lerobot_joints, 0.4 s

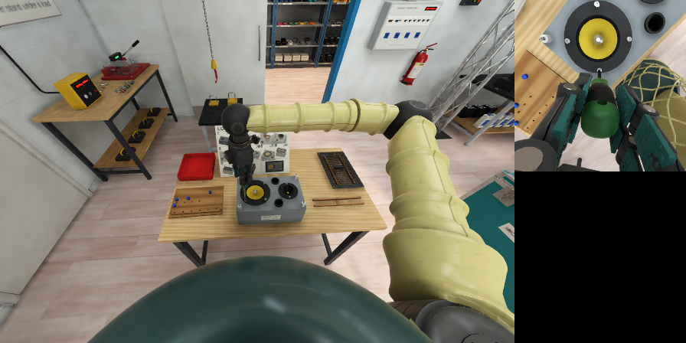R joints 93 32 92 124 -85 -92 157, 550 8 314, 0 -1 -100, -91 -42 1, 31. Torso joints 774. Base. Head -5 48. Camera 128 -8 801, 67 -6 -74, -9 -100 0
{"j1.pos": 93.2, "j2.pos": 32.4, "j3.pos": 92.1, "j4.pos": 123.8, "j5.pos": -85.4, "j6.pos": -92.3, "j7.pos": 157.0, "grip.pos": 27, "t1.pos": 774.2, "forward.pos": 0.0, "left.pos": 0.0, "turn_left.pos": 0.0, "pan.pos": -5.0, "tilt.pos": 48.0}

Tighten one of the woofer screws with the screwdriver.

{"j1.pos": 91.8, "j2.pos": 32.6, "j3.pos": 92.7, "j4.pos": 124.0, "j5.pos": -86.6, "j6.pos": -92.3, "j7.pos": 143.6, "grip.pos": 0, "t1.pos": 784.7, "forward.pos": 0.0, "left.pos": 0.0, "turn_left.pos": 0.0, "pan.pos": -4.9, "tilt.pos": 48.0}
